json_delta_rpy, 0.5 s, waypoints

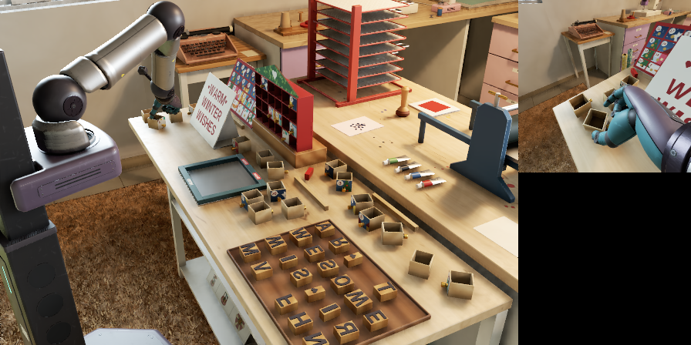R 551 430 61, -18 57 -80, 95 30 0, 36, tips 15 12 124, 15 82 126, 6 43 74, -10 40 66, -21 39 60. Base. Camera -339 -1151 788, 57 66 -49, 75 -66 -3

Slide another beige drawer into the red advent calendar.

{"arm": {"position": {"x": -0.4, "y": -2.1, "z": -30.5}, "rotation": {"roll": -0.1, "pitch": -0.4, "yaw": 0.0}, "thumb": {"thumb_x": 0.7, "thumb_y": 0.0, "thumb_z": 0.0}, "index": {"index_x": 0.0, "index_y": -0.6, "index_z": 0.0}, "middle": {"middle_x": -0.3, "middle_y": -0.1, "middle_z": 0.6}, "ring": {"ring_x": 0.0, "ring_y": 0.6, "ring_z": 0.3}, "little": {"little_x": 0.2, "little_y": -0.2, "little_z": 0.4}}}
